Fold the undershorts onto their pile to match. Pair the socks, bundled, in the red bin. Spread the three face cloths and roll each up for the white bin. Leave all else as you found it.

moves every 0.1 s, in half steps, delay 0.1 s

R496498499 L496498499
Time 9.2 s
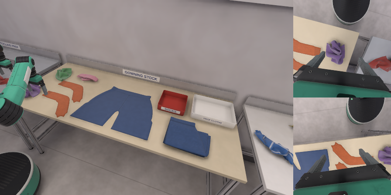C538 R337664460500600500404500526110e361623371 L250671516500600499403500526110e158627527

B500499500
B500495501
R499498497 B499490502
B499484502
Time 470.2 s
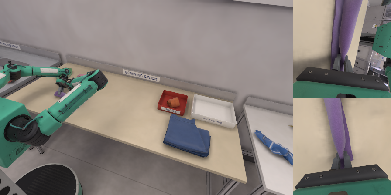C538 R375719509488596526531478593012e443620440 L330719521494560420481421442012e267655505

R499498497500500500500
hold
hold
L495488490500500500510
Re499506504 L494480483500500500529e494484500
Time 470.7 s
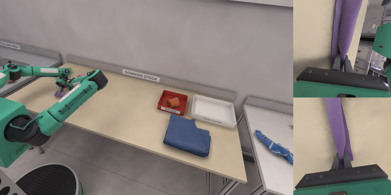C538 R375719509488596526531478593011e443621440 L330718521494560420481421442022e266654505

L494478483
L495486490499500502518
L498486495
L499492497502500501503
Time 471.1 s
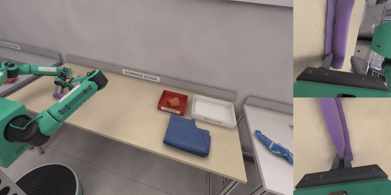C538 R375719509488596527531478593011e443621440 L329714519494560420481421442058e264651505

L502494507508500496500
L506496517515500495503
L508496520517500494500
R501498498497500501500 L508498520517500494500
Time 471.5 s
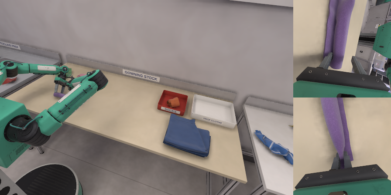C538 R375719509488596527531478593011e443621440 L330714521495565424479425437064e264649505

R501498498490500505500 L505496515519500494500
R499500497480500508500 L505494510522500493500
R499498497474500507500 L502492507522500493500
R501498498471500509500 L500490504520500492500
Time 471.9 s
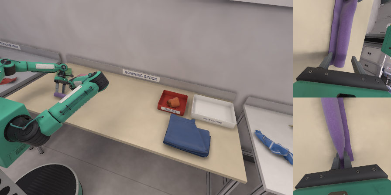C538 R375719509484597517532489594011e444623441 L331713524499575434476436427064e262645505

R500496500473500509500 L500488504520500492500
R501496503473500509500 L502486505522500493500
R499494502473500509500 L503488503522500493500e484476496
R500496500473500509500 L501490503520500492500e483472494
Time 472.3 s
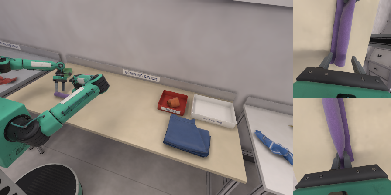C538 R375719509478598497532510594011e443630443 L332711526503584447472449418064e256640504

R500498500476500508500 L501492503522500491500e479476494
R500496500478500509500 L501492503527500491500
R501498498478500507500 L501494503527500491500
R500496500478500507500 L501494503527500491497
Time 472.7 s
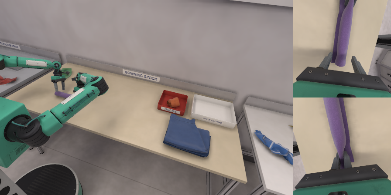C538 R375718510472594481531528591011e441635447 L332710527508592462470466411064e250634503

R500496500478500507500 L501494503527500491497
R501498498478498507500 L501494503527500491500
R501498498480498508500 L501494503527498491500
R500496500480500508500 L501494503527498491500
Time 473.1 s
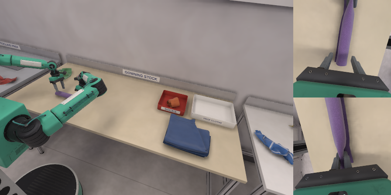C538 R375718510467588466528543586011e438640450 L332709528515597481468486406061e244629501

R500496500479500505500e471524521 L499496502527500491500
R500496500478500507500 L500498500526500493500e485480490
R500496500476500508500 L501498498519500494500
R503498499473500509500 L501498496513500494500
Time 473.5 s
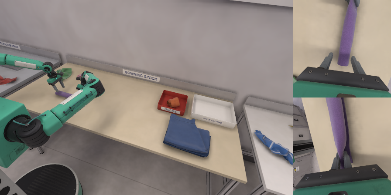C538 R375717510463580454526557578011e434645454 L332709529521598500468506405061e238625498

R502500501473500509500 L500502496510500495500
R500502500473500509500 L498504495511500498503
R500500500471500509500 L498504495511500498500
R502500501473500509500 L498504495510500497500
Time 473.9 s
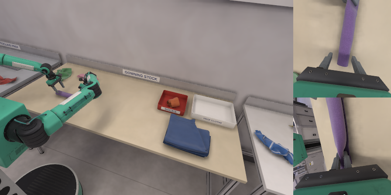C538 R376718511458567439522573565011e427653458 L332710528523597508468515406064e236623497

R501500498483498506500 L498502495505500498500
L500500496503500499500
hold
hold
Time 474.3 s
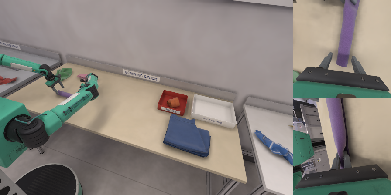C538 R376718511456559432519579558011e421659461 L332710528525596511468519407064e235622496

R501498498 L501516498493500502500
L501532496485500505500
L501540498
L501538498497500501497e515520510
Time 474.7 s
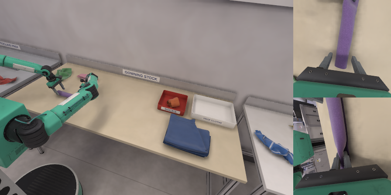C538 R376718512456560433519579558011e421659461 L332715527523597505468512406064e236625498

L499530497500500500497e512514507
L500522496
L501510498
hold
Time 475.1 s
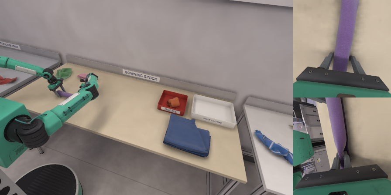C538 R376718512456560433519579558011e421659461 L332721527522597505468512406061e238628499

R500498496497500501500 L501498498
L499498497500500500488
hold
L501500498
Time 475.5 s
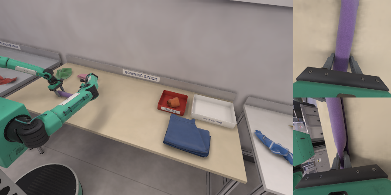C538 R376718511456559432519580557011e421659461 L332721527522597505468512406049e238628499

L501500498500500500494
hold
hold
hold
L501498498500500500495
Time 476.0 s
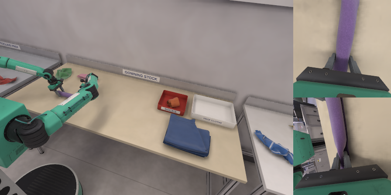C538 R376718511456559432519580557011e421659461 L332722527523597504468512406043e238629499

hold
hold
L501500496502500501494
hold
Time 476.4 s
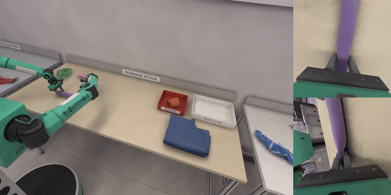C538 R376718511456559432519580557011e421659461 L332722527523597504468512406038e238629499

L501498498500500500490
L498496499
R501498498 L498496499500500500490
L501494498
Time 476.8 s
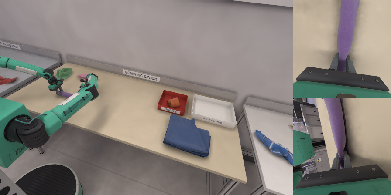C538 R376718511456559432519580557011e421659461 L332721527522597505468512406023e238628499

L499494497500500500492
L501494498
L501494498
hold
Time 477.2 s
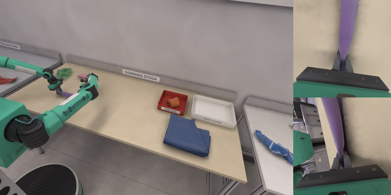C538 R376718512456559432519580557011e420659461 L332720527523597505468512406013e238628499

hold
L499498497
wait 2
R498490489501500498511
R496482482501500498529
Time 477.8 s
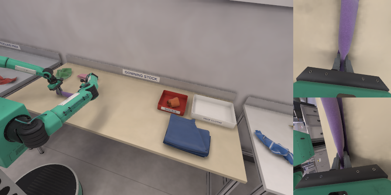C538 R376718512456559432519580557011e420659461 L332720527523597505468512406013e238628499

R495478483
R498486489500500500518
R498486493
R501492498500500500504e492492504
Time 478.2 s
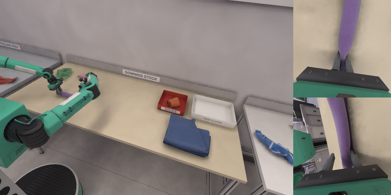C538 R375714509456560432519579558057e424656459 L332720527523597505468512406013e238628499

R504494508507500498500e493492502
R505496515514500497503e495492502
R508496520517500494500e496490500
R509496522519500494500e495488502
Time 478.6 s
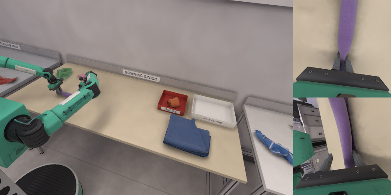C538 R376713511457563435520576561064e424653459 L332720527523597504468512406013e238628499

R506496517522500493500e504476495
R505492510524502492500
R504486508527502491500
R504484506529500491500
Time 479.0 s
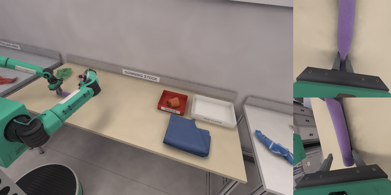C538 R377713515461575446524565572064e426647458 L332720527523597504468512406013e238628499

R502486505529500490500
R502488505527500491500
R502488505527500491500
R500492504527500491500
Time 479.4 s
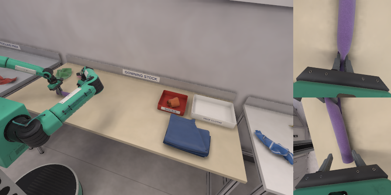C538 R378710517467588465528544585064e434637453 L332720527523597505468512406013e238628499

R501494503529500491500
R501494503529500491497
R503492503526500493500
R501494503526500493500
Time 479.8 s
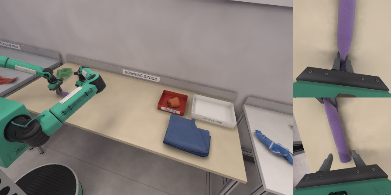C538 R378709518473595482531526591061e437633449 L332720527523597504468512406013e238628499

R502496501527500491500e511470483
R500494500527502491500
R500494500527502491500
R500498496524500492500
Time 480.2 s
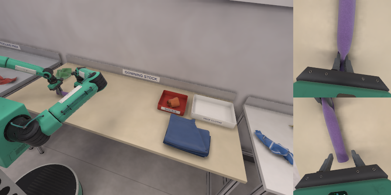C538 R378708519479598501532506595061e440626445 L332720527523597504468512406013e238628499

R491502471520500492500
R483506449515500495500
R486504458
R496500482
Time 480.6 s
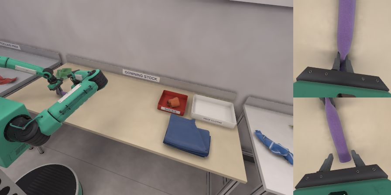C538 R376709514484598516532490594061e443620440 L332720527523597504468512406013e238628499

R501500496500500500500
hold
hold
R505516515502500501503
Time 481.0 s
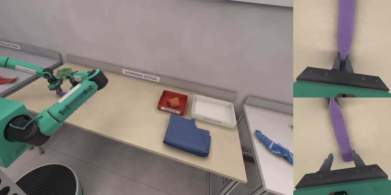C538 R376709512485597517532489594061e443619439 L332720527523597504468512406013e238628499

R510534531
R508544524e487528523
R502538507501500498496
R499530497
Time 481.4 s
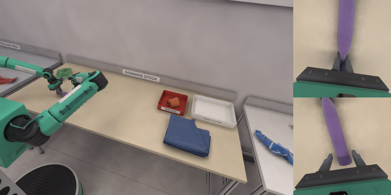C538 R377715516484597517532489594064e442623442 L332720527523597505468512406013e238628499

R500522496
R501512498
hold
hold
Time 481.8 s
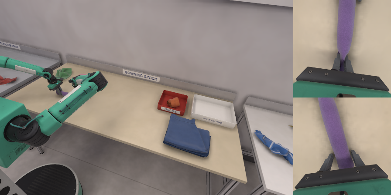C538 R377721516485597517532488594060e441625444 L332720527523597505468512406013e238628499

R501498498500500500487
hold
R501500498
hold
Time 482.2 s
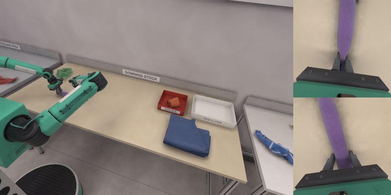C538 R377721516485597517532488594047e441625444 L332720527523597505468512406013e238628499

R499498497500500500495
R499498497
hold
hold
R501500498500500500495
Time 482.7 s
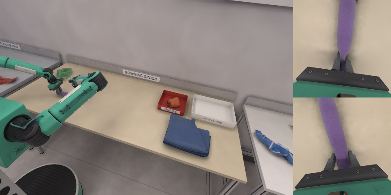C538 R377721516485597517532488594042e441625444 L332720527523597505468512406013e238628499

hold
R501498498500500500495
hold
R501498498502500501490
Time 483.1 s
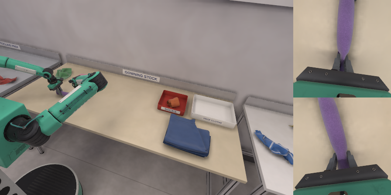C538 R377721516485597517532488594032e441626444 L332720527523597505468512406013e238628499

R499498497
R499496497500500500490
R499494497
R501492498500500500493
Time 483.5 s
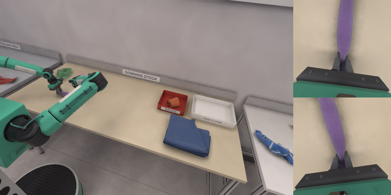C538 R377720516485597518532488594015e441625444 L332720527523597505468512406013e238628499

R501492498
R501494498
R499496497
hold
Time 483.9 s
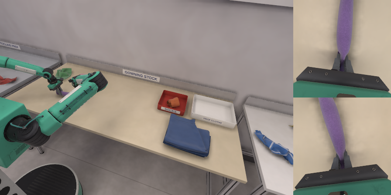C538 R377719516485597517532488594012e442625443 L332720527523597505468512406013e238628499

hold
hold
R501488496 L500488500
R501476496 L499476502
R501464496 L499464502
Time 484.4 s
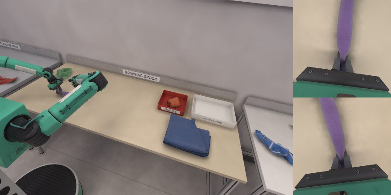C538 R377718516485597517532488594012e442625443 L332719528523597505468512406013e238628499

R501456496 L500458504
R503446499 L501448509
R504440501 L503438510
R504426506e496472488 L504426512e503472491
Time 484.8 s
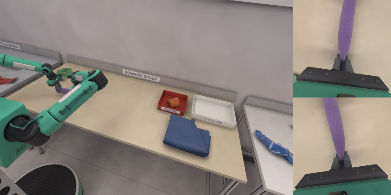C538 R378706516485597518532488594012e443620440 L332707530523597505468512406013e236623497

R504414508e494468487 L505414517e508468490
R503402510e494466487 L506402519e510468491
R505402510e493470491 L508402520e512470492
R504436506 L506436513
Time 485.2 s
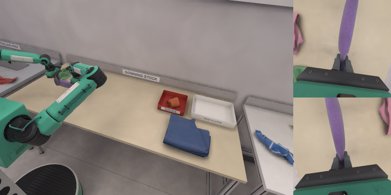C538 R378690518485597518532488594012e442614437 L333690533523597505468512406013e237618495

L501478503
hold
hold
R499498497
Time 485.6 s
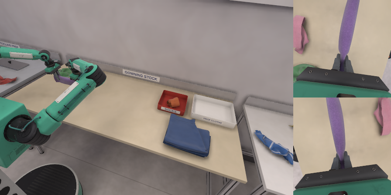C538 R379684519485597517532488594012e442611436 L334685535523597504468512406013e237615494

hold
hold
hold
B500498500
B500495500
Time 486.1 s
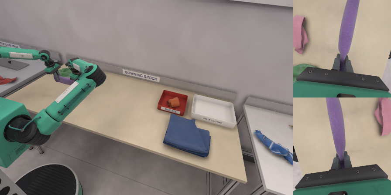C538 R379684519485597517532488594012e442611436 L334685535523597505468512406013e237615494

B500491500
B501486500
B501481500
B501477500
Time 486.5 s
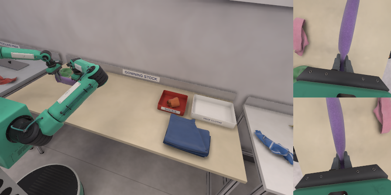C538 R383684518485597517532488594012e445611435 L338685534523597505468512406013e241615493

B501474500
B501470500
B501465500
B501461500
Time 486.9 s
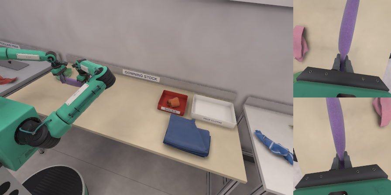C538 R394684515485597517532488594012e456611432 L350685531523597504468512406013e252615490

B501458500
B502454500
B502450500
B502447500
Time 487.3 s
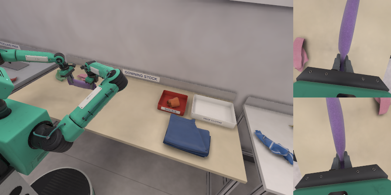C538 R412684510485597517532488594012e473611427 L368685526523597505468512406013e269615486

B502444500
B502441500
B502438500
B502436499
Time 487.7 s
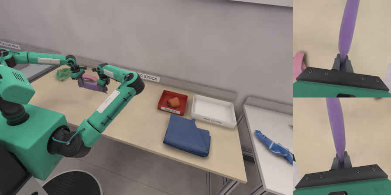C538 R436684504485597517532488594012e496611421 L391685519523597505468512406013e292615480

B502434499
B502431500
B502429500
B503428500
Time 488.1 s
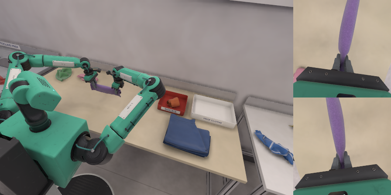C538 R468684495485597517532488594012e531611411 L423685511523597504468512406013e327615470

B503427500
B503425500
B502423500
L501496496 B502423500
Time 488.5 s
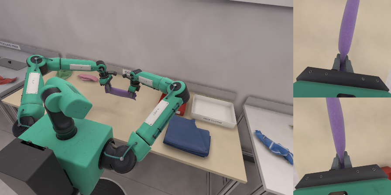C538 R495684488485597517532488594012e554611405 L450685504523597504468512406013e350615464

B503423500
B503423500
B503423500
B502424500
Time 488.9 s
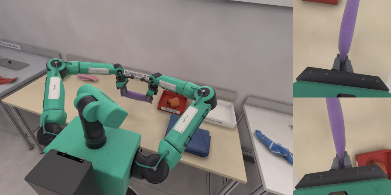C538 R527684479485597517532488594012e586611397 L482685495523597504468512406013e382615455

B502424499
B503424500
B503425500
B502427500
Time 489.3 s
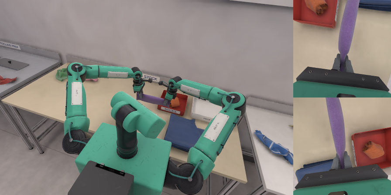C538 R558684470485597518532488594012e617611388 L514685486523597505468512406013e413615447

B502429499
B503430500
B503432500
B502434500
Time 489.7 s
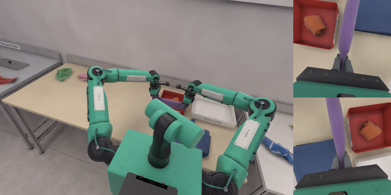C538 R588684462485597518532488594012e647611380 L543685478523597505468512406013e443615439

B502437500
B502439500
B502442500
B502446500
